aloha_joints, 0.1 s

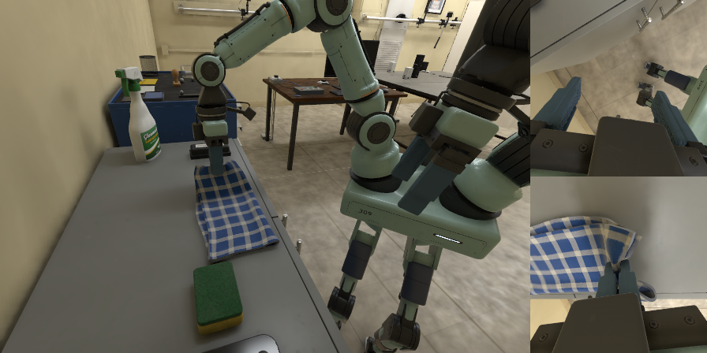R joints 57 5 15 98 -3 58 -1, 249 -478 71, 9 10 -99, -67 -73 -14, 7. L joints -31 17 18 98 -22 62 -30, 293 -81 183, 10 -24 -97, -99 -12 -7, 94. Torso joints 279. Camera 673 -137 382, -76 -37 -53, -46 89 4
[-0.534, 0.297, 0.309, 1.705, -0.375, 1.087, -0.524, 1.00, 0.996, 0.083, 0.270, 1.714, -0.047, 1.006, -0.025, 0.08, 0.279]

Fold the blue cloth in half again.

[-0.533, 0.297, 0.309, 1.705, -0.375, 1.087, -0.524, 1.00, 0.890, 0.057, 0.326, 1.665, -0.182, 1.104, 0.188, 0.06, 0.279]
